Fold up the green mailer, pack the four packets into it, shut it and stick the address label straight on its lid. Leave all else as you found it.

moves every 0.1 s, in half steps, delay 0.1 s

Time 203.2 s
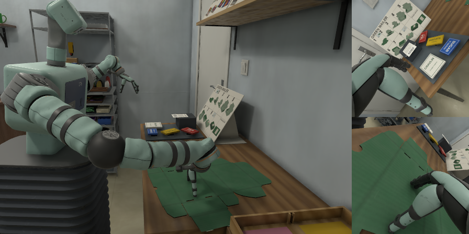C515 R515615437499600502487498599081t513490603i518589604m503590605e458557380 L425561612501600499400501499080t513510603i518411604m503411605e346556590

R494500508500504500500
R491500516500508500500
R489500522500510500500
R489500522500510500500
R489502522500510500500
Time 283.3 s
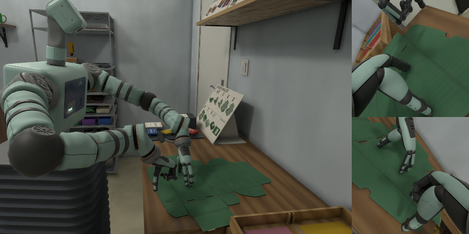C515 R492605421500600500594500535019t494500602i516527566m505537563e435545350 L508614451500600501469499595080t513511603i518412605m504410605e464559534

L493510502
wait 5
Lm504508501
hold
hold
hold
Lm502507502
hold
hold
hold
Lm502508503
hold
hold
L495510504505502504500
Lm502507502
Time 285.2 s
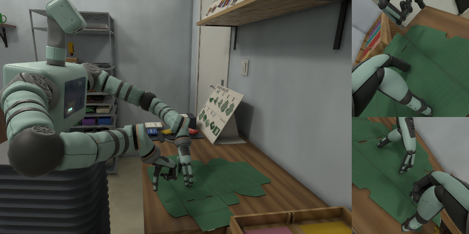C515 R492605421500600500594500535019t494500602i516527566m505537563e435545350 L508614451500600501469499595080t513511603i518412605m504411606e464559534

hold
hold
Lm501507501
hold
hold
hold
hold
hold
Lm501506502
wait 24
Lm501506502
hold
hold
hold
L495510504
hold
hold
L496502505
L495494504
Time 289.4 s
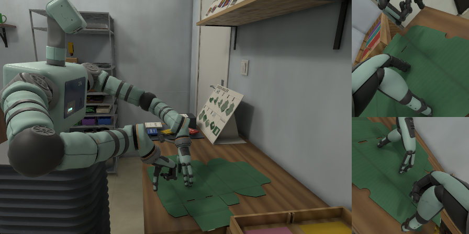C515 R492605421500600500594500535019t494500602i516527566m505537563e435545350 L508614451499600501470499595080t513511603i518412605m503410606e464559534

L493486502
L492482504502502501500
L484484511500510500500m500497499
L475490519500520500500m499495498
L473494525500524500500
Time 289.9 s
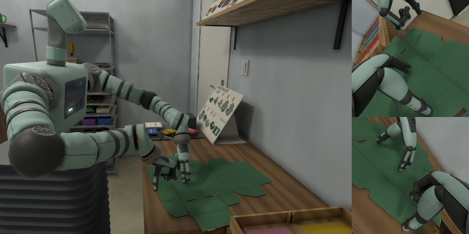C515 R492605421500600500594500535019t494500602i516527566m505537563e435545350 L504611453499600503478497597080t513510603i518412605m504413606e464558538

L475494526499524502500m499497499
L475492523499524502500
L475492519500524500500
L485494513500514500500
hold
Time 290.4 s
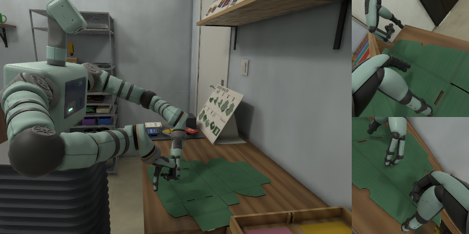C515 R492605421500600500594500535019t494500602i516527566m505537563e435545350 L499610459500600502497498600080t513510603i518412605m503410605e463559543

hold
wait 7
Rt498501500
Rt514510505i501502511m500500504
Rt543524504i503531533m499507525
Rt560542491i505573528m498543542
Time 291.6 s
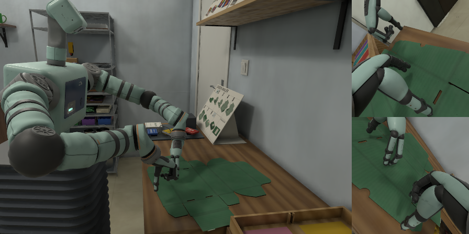C515 R492605421500600500594500535014t509508607i517532580m505536570e435545350 L499610459499600502497498600080t513510603i518412605m503410605e463559543

Rt552558472i505583507m498580526
Rt520563459i503562487m500581501
Rt496548466i501530482
Rt486528480i500507494m501520486
Rt491508496i497492507m500502498
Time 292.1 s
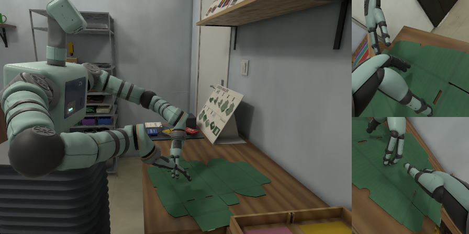C515 R492605421500600500594500535025t553583565i522617585m504624591e435545350 L499610459499600502497498600080t513510603i518412605m503410605e463559543

Rt494491506i493466521m499465515
Rt490477510i492440521m500425503
Rt481466506i496435511m501420473
Rt474463497i499457501m502448461
Rt479472494
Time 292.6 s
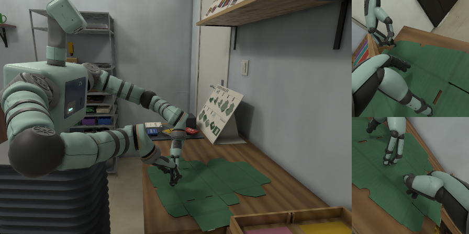C515 R492605421500600500594500535000t528549572i514544606m505538571e435545350 L499610459499600502497498600080t513510603i518412605m503410605e463559543

Rt487483497i500496499
Rt494495497i500499500m500499494
Rt497499498i500498499
Rt499499499i500497499
Rt498498499
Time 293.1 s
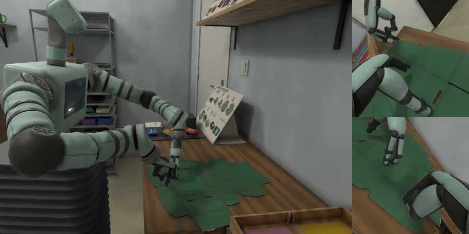C515 R492605421500600500594500535000t519538568i514541605m505537563e435545350 L499610459499600502497498600080t513510603i518412605m503410605e463559543

Rt499499500
hold
hold
R524498501501504496500e512500507
R551498499502506494500
R563498500502506491500
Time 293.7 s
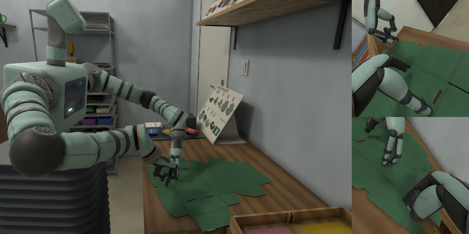C515 R496605421502600501594498533000t518537568i514540604m505537563e437545351 L499610459499600502497498600080t513510603i518412605m503410605e463559543

R564498501502506491500
R565498504503508490500
R562498505503508490500
R560500503503508490500
R562500505500506490500
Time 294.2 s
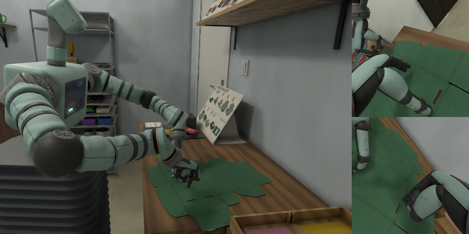C515 R516606421510599503596489526000t518537568i514540604m505537563e443550357 L499610459499600502497498600080t513510603i518412605m503410605e463559543

R562498505500506490500
R562496505503508490500
R560494508503508490500
R557494508501508488500
R556496505501508488500
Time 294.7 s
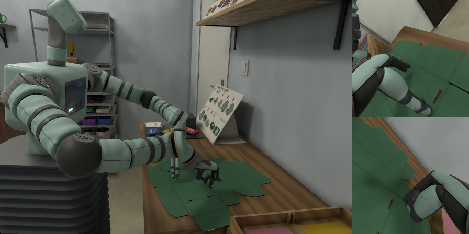C515 R532606423517598504596482521000t518537568i514540604m505537563e450554366 L499610459499600502497498600080t513510603i518412605m503410605e463559543

R558498504502506491500
R562498505502506491500e530504543
R562500505503506490500
R550510508500504493500
R534518508
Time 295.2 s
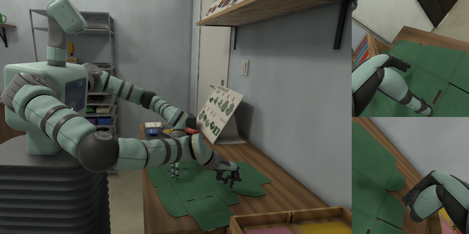C515 R549607423525597505596475515000t518537568i514540604m505537563e457556377 L499610459499600502497498600080t513510603i518412605m503410605e463559543

R526524509
R523528510
R514520508
R504512505
R497506500
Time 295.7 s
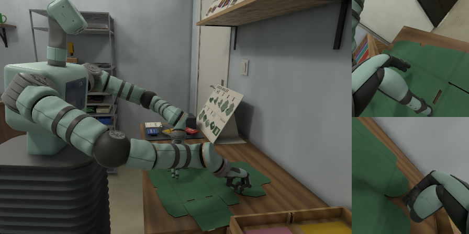C515 R556614425525597504596474515000t518537568i514540604m505537563e460558385 L499610459499600502497498600080t513510603i518412605m503410605e463559543

R494506501
R496506502
R497506500
hold
R497500500
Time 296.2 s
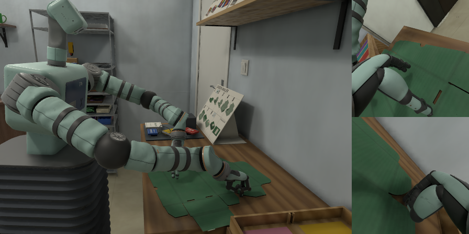C515 R556616425526597504595474515000t518537568i515540604m505537563e460559386 L499610459499600502497498600080t513510603i518412605m503410605e463559543

Ri500501500
hold
Ri500499500
Ri500502501
hold
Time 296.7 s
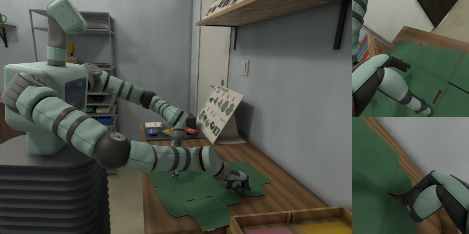C515 R556616425526597504595474515000t518537568i514540604m505537563e460559386 L499610459499600502497498600080t513510603i518412605m503410605e463559543

Ri500501500
hold
L499498502
Ri499502501
Ri499503501
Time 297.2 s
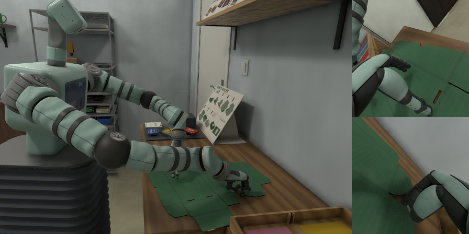C515 R556616425526597504595474515000t518537568i515540604m505537563e460559386 L499610459499600502497498600080t513510603i518412605m503410605e463559543

Ri499502501
Ri500500499
Ri500499500
hold
hold
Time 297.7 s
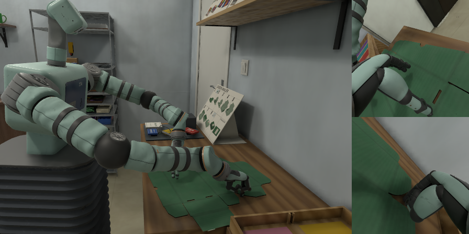C515 R556616425526597504595474515000t518537568i514541605m505537563e460559386 L499610459499600502497498600080t513510603i518412605m503410605e463559543

Ri500498499
Ri500499499
hold
Ri500501500
R496500499i499503501
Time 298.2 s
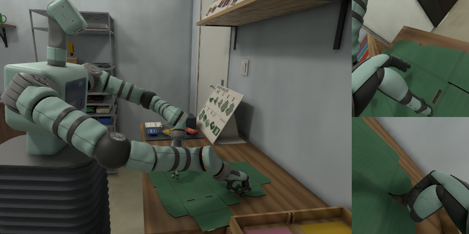C515 R556616425526597504595474515000t518537568i514541604m505537563e460559386 L499610459499600502497498600080t513510603i518412605m503410605e463559543

hold
Ri500497499
hold
R494500498i501496498
R487500497i501496498
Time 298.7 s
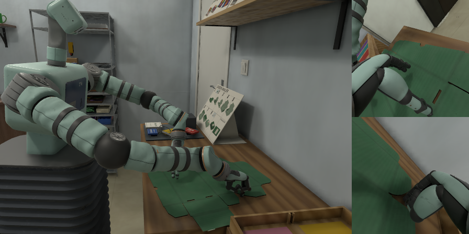C515 R555616425526597504595474514000t518537568i514541604m505537563e459560385 L499610459499600502497498600080t513510603i518412605m503410605e463559543

R485500496i501495498
R484500495i501495498
R482500491i500499500
R480500490i501495498
R480500493i500497499
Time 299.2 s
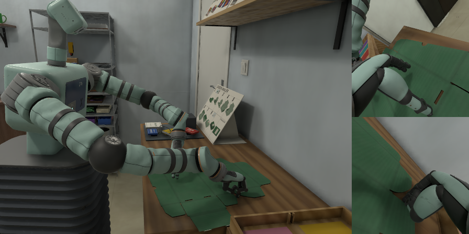C515 R552616424526596504595474514000t518537568i515539604m505537563e457560381 L499610459499600502497498600080t513510603i518412605m503410605e463559543

R480500493i500495498
R480500490i501495498
R480500490i501494497
R480500490
R479500491
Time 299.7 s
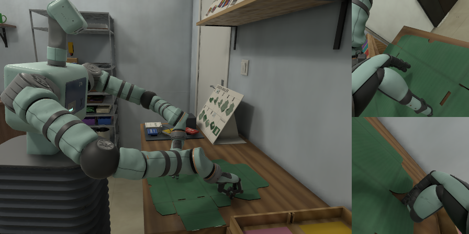C515 R547616421526597504595474514000t518537568i516533601m505537563e454561376 L499610459499600502497498600080t513510603i518412605m503410605e463559543

R479500491e493496487
R479498491
R479498491
R480498490
R482498491
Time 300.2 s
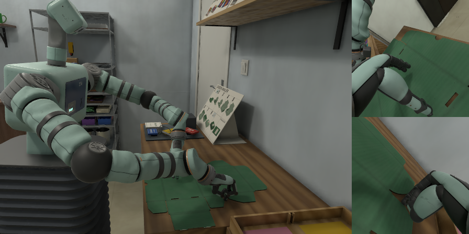C515 R542616419526597504595474514000t518537568i516532600m505537563e451561371 L499610459499600502497498600080t513510603i518412605m503410605e463559543

R483498492
R483498492
R483500492
R483500492i500499500
R482500491i499500500
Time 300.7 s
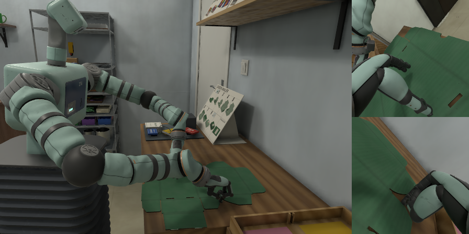C515 R538616416526597504595474514000t518537568i516532601m505537563e448561367 L499610459499600502497498600080t513510603i518412605m503410605e463559543

R480500493i500500499
R482500491i500499499
R482500491i500499500
R480500493
R479500491
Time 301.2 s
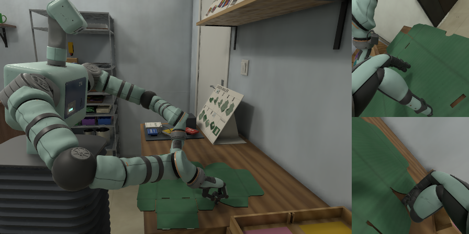C515 R534616414526597504595474514000t518537568i516534602m505537563e444561363 L499610459499600502497498600080t513510603i518412605m503410605e463559543

R482500491
hold
Ri500499499
R497498500
hold
hold
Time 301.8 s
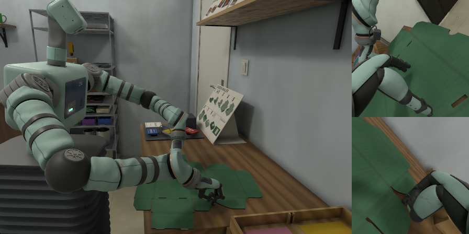C515 R532616413526597504595474514000t518537568i516534602m505537563e443561362 L499610459499600502497498600080t513510603i518412605m503410605e463559543

hold
hold
hold
hold
hold
Ri500498499
hold
hold
hold
Ri500498499
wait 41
R499474502 L496508502500502500500
R498454503 L496520502
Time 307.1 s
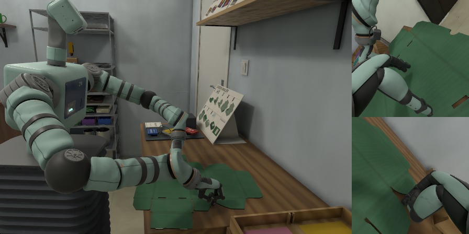C515 R532614413526597504595474514000t518537568i516532601m505537563e443560361 L499611459499600502498498600080t513510603i518412605m503410605e463559543

R476462505501504498500i499505503 L496516502
R450480507501506496500i499507504e476498479 L496510505
R438486508501506496500i499506503 L498506503
R436486509500504497500i499503501 L496506502
R437488510500504497500 L496506502503500500500
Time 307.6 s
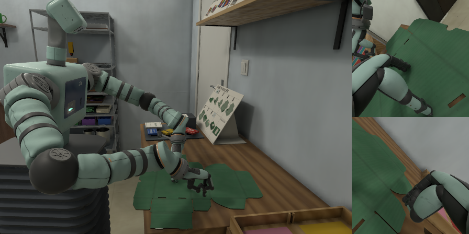C515 R519608414529596503595471510000t518537568i515539604m505537563e436559355 L498614459499600502498498600080t513510603i518412605m503410605e462561543

R439488511500506497500i500501500
R441488508500506497500 Lm501501501
R441488505501506496500
R440490507501506496500 Lm501501501
R440492510500506497500e479510491
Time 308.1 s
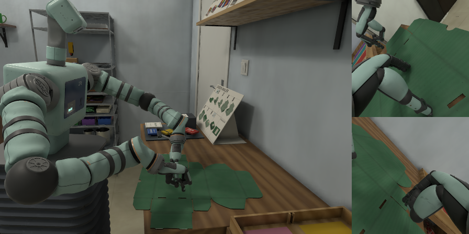C515 R503605416533594502594467505000t518537568i515538604m505537563e427562351 L498614459500600502498498600080t513510603i518412605m503410605e462561543

R442490511500506497500 Lm502501501
R450490510500504497500
R471494505 Lm502501502
R490498503500502500500
hold
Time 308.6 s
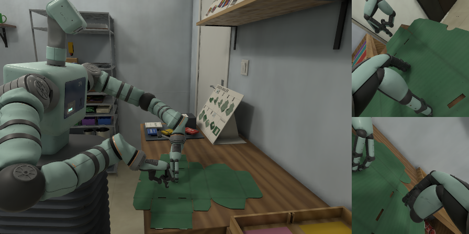C515 R493604418535594501594465502000t518537568i515538604m505537563e423565350 L498614459500600501498499600080t513510603i518412605m503410605e462561543

L499506502
hold
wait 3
R497496500
hold
Lm500501500
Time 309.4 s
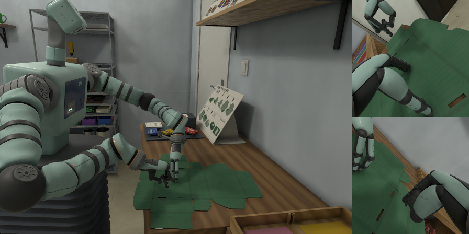C515 R493604418535594501594465501000t518537568i515538604m505537563e423565350 L499614459500600501498499600080t513510603i518412605m504410606e462561543

R499498502
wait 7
Rt500500505i499508502 Lm500501501
Rt498496520i497523504
Rt496477535i497539503
Rt496458531i499539500
